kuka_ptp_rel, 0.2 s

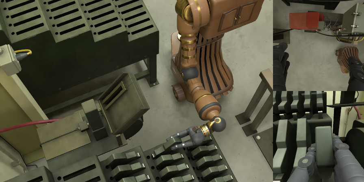R joints 26 10 80 -73 -89 163, 594 -544 937, 2 -99 -12, -100 -2 1, 22, tips 0 -8 154, 23 31 158, 0 31 158, -23 31 158. L joints 22 114 72 -70 108 -107, 358 687 1292, 18 0 -98, 0 -100 0, 126, tips 0 76 145, 23 -74 147, 0 -74 147, -23 -74 147. Torso joints 692. Camera 1061 -843 2698, -41 12 -90, 38 92 -5

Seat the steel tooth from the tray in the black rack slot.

R: PTP_REL {A1 -0.10, A2 0.03, A3 0.22, A4 0.04, A5 -0.03, A6 -0.07}
R: GRIP(55.1)
R: SET_thumb({thumb_x 0.0, thumb_y -58.0, thumb_z 12.4})
R: SET_index({index_x 0.0, index_y 36.8, index_z -2.6})
R: SET_middle({middle_x 0.0, middle_y 31.9, middle_z -3.0})
R: SET_ring({ring_x 0.0, ring_y 35.7, ring_z -2.6})
L: PTP_REL {A1 0.31, A2 -0.13, A3 0.11, A4 -0.18, A5 0.18, A6 0.07}
